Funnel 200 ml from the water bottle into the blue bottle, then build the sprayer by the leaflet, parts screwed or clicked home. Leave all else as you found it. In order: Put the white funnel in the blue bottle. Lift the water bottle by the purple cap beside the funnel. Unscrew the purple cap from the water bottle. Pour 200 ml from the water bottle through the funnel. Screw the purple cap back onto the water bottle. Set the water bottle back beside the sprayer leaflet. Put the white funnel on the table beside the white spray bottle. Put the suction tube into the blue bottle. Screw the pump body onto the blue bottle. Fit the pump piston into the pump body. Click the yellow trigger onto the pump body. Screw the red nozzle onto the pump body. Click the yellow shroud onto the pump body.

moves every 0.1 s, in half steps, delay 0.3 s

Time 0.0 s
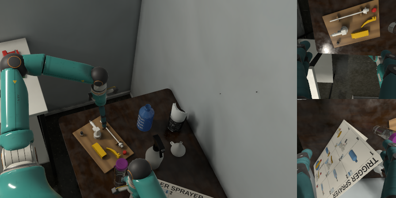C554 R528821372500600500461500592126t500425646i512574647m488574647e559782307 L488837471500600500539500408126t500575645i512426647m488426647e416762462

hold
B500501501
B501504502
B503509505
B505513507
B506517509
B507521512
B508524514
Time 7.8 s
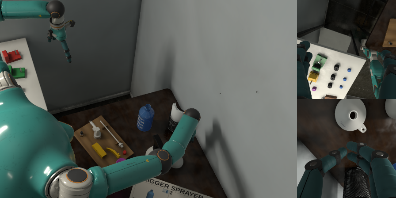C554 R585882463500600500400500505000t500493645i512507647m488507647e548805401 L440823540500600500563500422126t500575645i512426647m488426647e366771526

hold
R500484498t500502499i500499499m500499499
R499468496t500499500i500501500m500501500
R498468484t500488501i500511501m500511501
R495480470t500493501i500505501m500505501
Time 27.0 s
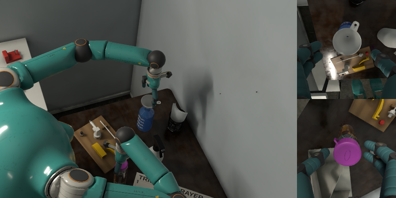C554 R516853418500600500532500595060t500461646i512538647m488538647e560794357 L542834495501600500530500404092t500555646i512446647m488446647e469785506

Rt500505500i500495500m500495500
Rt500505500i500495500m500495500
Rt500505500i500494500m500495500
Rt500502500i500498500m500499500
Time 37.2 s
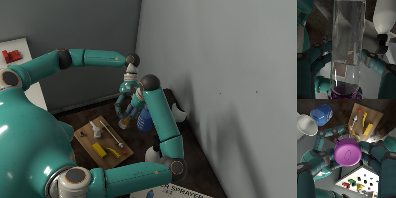C554 R525816463484597519452510413043t500470645i512530647m488530647e557785386 L521838468502556417598514512047t500533645i512468647m488470647e445815518

Rt500488500i500511500m500511500
Rt500486500i500512500m500512500
Rt500490500
hold
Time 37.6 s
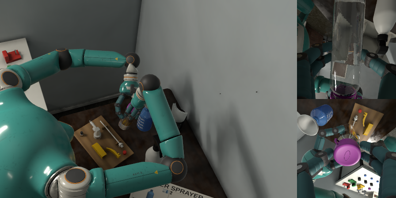C554 R525816463485597520452510413051t500466645i512534647m488534647e557785386 L521838468502556417598514512047t500533645i512468647m488470647e445815518

hold
Ri500501500
R500500500498508500500
R500500498494546508500e503490495
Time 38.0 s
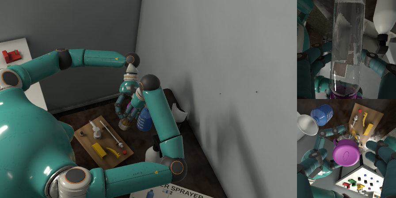C554 R525816463485597520452510413073t500454645i512544647m488545647e557785386 L521838468502556417598514512047t500533645i512468647m488470647e445815518

R500500498488584517500
R500500498485602522500
R502498500483606523500
R502500500482606521500
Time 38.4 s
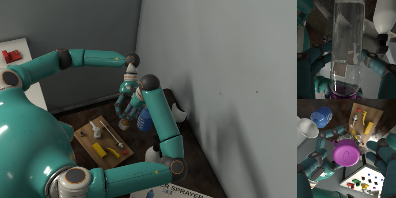C554 R525816463485597520432505427074t500454645i512544647m488545647e558784385 L521838468502555417598514512047t500533645i512468647m488470647e445815519

R500500500484598518500
R500500500491560512500
R500500500497522505500
hold
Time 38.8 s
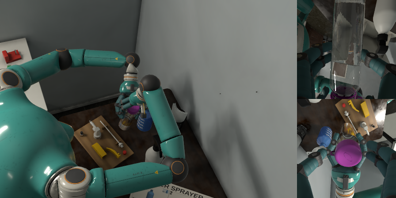C554 R525816463485597520401485497074t500454645i512544647m488545647e558783385 L521838468502556417598514512047t500533645i512468647m488470647e445815519

hold
R500502498494544510500e501490496
R500502498486588518500
R500500498482604521500
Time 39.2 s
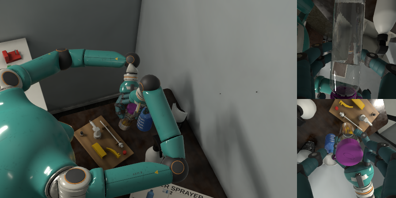C554 R525816463485597520403482516074t500454645i512544647m488545647e558783385 L521838468502556417598514512047t500533645i512468647m488470647e445815519

R498500499483606523500
R498498500485606522500
R498498500484604520500
R498500499482606521500e499486496
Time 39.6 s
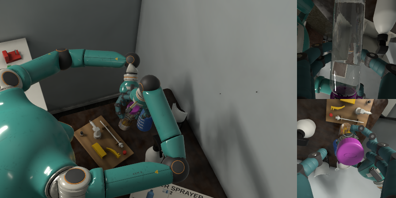C554 R525816462485597519434476571074t500454645i512544647m488545647e558781384 L521838468502555417598514512047t500533645i512468647m488470647e445815519

R500500498483606523500
R500500500485606522500
R498502500484606520500
R499498502482606521500
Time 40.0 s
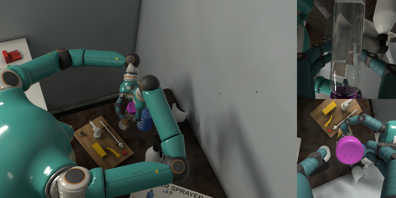C554 R525816462485597519510482598074t500454645i512544647m488545647e558779383 L521838468502556417598514512047t500533645i512468647m488470647e445815518

R499498502483606523500e500484498
R498500500485606522500
R500500500486598520500
R500500500491560512500
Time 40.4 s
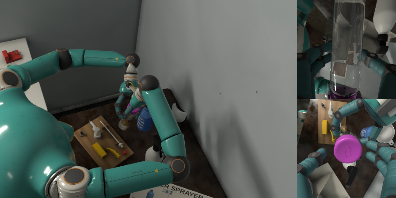C554 R524816463485597519579500561074t500454645i512544647m488545647e558777383 L521838468502555417598514512047t500533645i512468647m488470647e445815518

R500498500495522503500
hold
R500500500
Rt500504500i500496500m500496500
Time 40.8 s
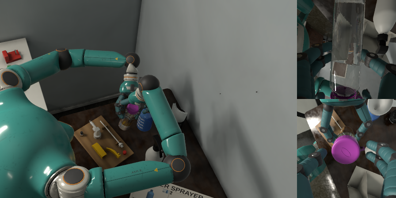C554 R524816463485597520599514508074t500454645i512544647m488545647e558775383 L521838468502556417598514512047t500533645i512468647m488470647e445815518

Rt500505500i500495500m500495500
Rt500505500m500495500
Rt500505500i500495500m500495500
Rt500505500i500495500m500495500
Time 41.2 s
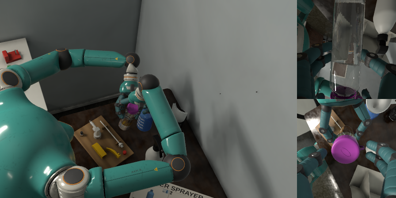C554 R524816463485597519599514507070t500456645i512543647m488543647e558775383 L521838468502556417598514512047t500533645i512468647m488470647e445815518

Rt500505500i500495500m500495500
Rt500505500i500499500m500495500
Rt500505500i500501500m500495500
Rt500505500i500501500m500495500
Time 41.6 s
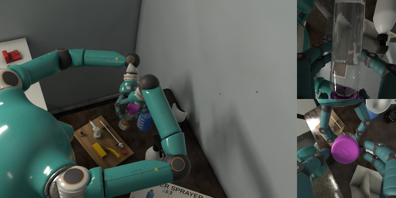C554 R524816463485597519599514507059t500462645i512538647m488537647e558775383 L521838468502556417598514512047t500532645i512468647m488470647e445815518

Rt500499500m500495500
R500500500502492500500m500495500
R500500500508456492500t500499500m500495500
R500500498514416482500m500495500
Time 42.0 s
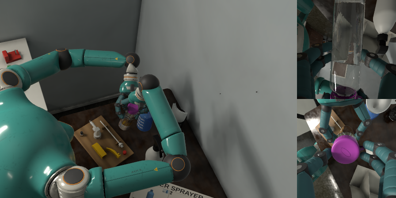C554 R524816463485597519599514507052t500467646i512539647m488532647e558775383 L521838468502556417598514512047t500533645i512468647m488470647e445815518

R500498498516398480500m500495500
R500500500516394480500t500501500m500499500
R500500500517394477500t500513497i500490498m500491497e500504502 Lt500470490i500529490m500528491
R500500500517394477500t500525493i500480496m500482494
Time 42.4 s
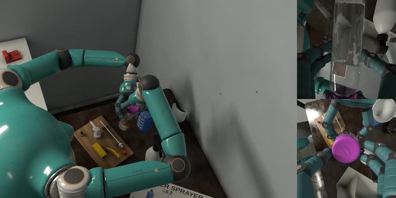C554 R524816463485597520587504548050t500465645i512539647m488526647e558777383 L521838468502556417598514512047t500532645i512468647m488470647e445815518

R498498499518392479500t500531488i500474494m500476491
R496498499516392480500t500524490
R496500499516392480500t500527489i500473493m500475491
R496500499516392480500
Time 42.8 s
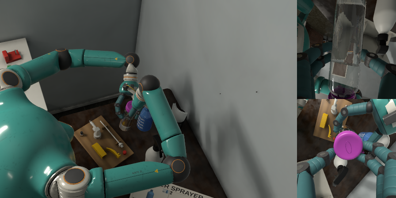C554 R525816463485597520525484595036t500475644i512534646m488522646e558779383 L520838467503555417598513512047t500532645i512468647m488469647e445815519

R496500499515392478500e500502502
R498500499515394478500m500478491
R497500497515394478500
R498500499515394478500
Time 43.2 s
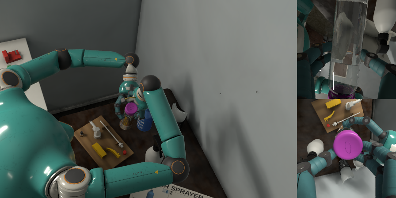C554 R525816463485597520446475580034t500475644i512532646m488520646e558781384 L520838467503556417599512511047t500532645i512468647m488468647e445815519

R500500498515394476500
R500502498515394476500
R500502498515394476500e499502502
R502500500517394477500
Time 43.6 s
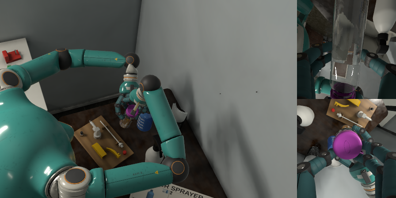C554 R525815463484597520403481513034t500474644i512532646m488519645e558783385 L521838467503556417599512512047t500533645i512469646m488469647e445815519

R502500500517394477500 Lt500467489i500526492m500526490
R504502499515402478500
R504500499509438486500
hold
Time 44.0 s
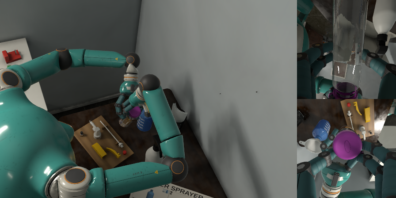C554 R524815463484597520422500437034t500475644i512532646m488519645e558784385 L521838468503556417598514513047t500535645i512470646m488472647e445815518

R504502499 Lm500523491
hold
hold
R506496499
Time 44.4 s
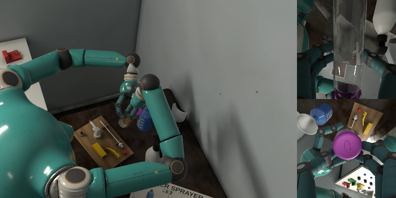C554 R524815463484597519452510413034t500475644i512532646m488519645e557785386 L521838468502556417598515513047t500535646i512471645m488473646e446815518

R507492496
R507490496
R505492497
R506494499
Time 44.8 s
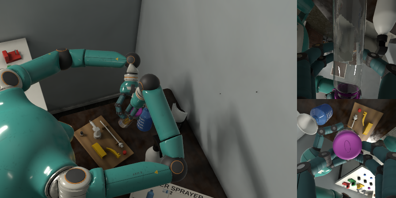C554 R524815463484597519452510413034t500475644i512532646m488519645e558784386 L521838468502556417598515513047t500535646i512471645m488473646e446815518

hold
hold
hold
R502508500 Li500524494
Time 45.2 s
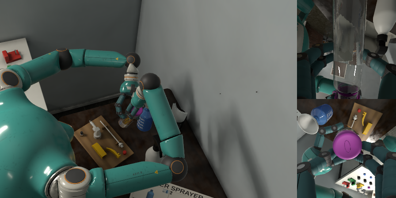C554 R525813463484597519452510413034t500475644i512532646m488519645e558784386 L521838468502556417598515513047t500536646i512471645m488473646e446815518

R500516502
hold
hold
hold
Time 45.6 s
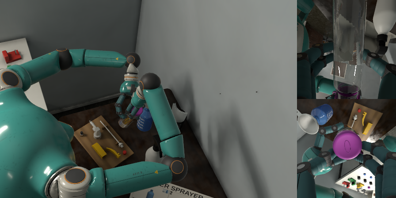C554 R524814463484597520452510413034t500475644i512532646m488519645e557785386 L521838468502556417598515513047t500535646i512471646m488473646e446815518

R500500500500500500500
hold
hold
hold
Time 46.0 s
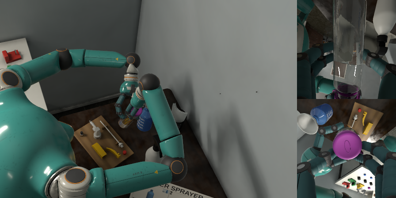C554 R524815463484597520452510413034t500475644i512532646m488519645e557785386 L521838468502556417598515513047t500535646i512471646m488472646e446815518

R500500500500500500500t500528488i500476494m500479493
hold
hold
hold
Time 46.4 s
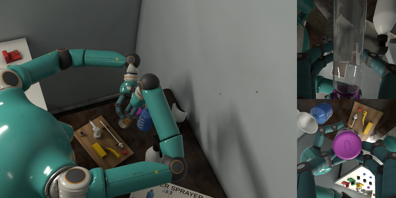C554 R524815463484597520453510413034t500475644i512532646m488519645e557785386 L521838468502556417598515512047t500535646i512470646m488472646e445815518

hold
Rt500515495i500487497m500489496
Rt500499500i500499500m500499500
Rt500499500i500501500m500501500
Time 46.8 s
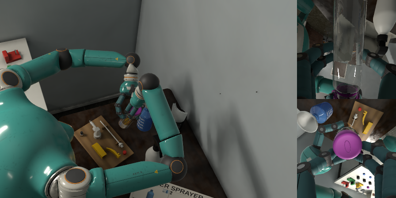C554 R524814463484597520453510412034t500475644i512532646m488519646e557785386 L521838467502556417598514512047t500535646i512470646m488472646e445815518

Rt500498500i500503500m500502500
Rt500498500i500504500m500504500
Rt500492500i500508500m500512500
Rt500481500i500515500m500526499 Lt500465487
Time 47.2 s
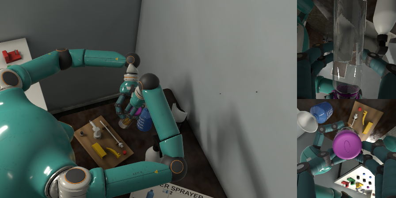C554 R524814463484597520453510412038t500472644i512534646m488521647e557785386 L521838468502556417598514512047t500535646i512470646m488472646e445815518

Rt500480500i500511500m500528498
Rt500489500i500504500m500514499
Rt500498500i500498500m500502500 Lt500467488i500526492m500526491
R502502500497524503500t500502501m500497501
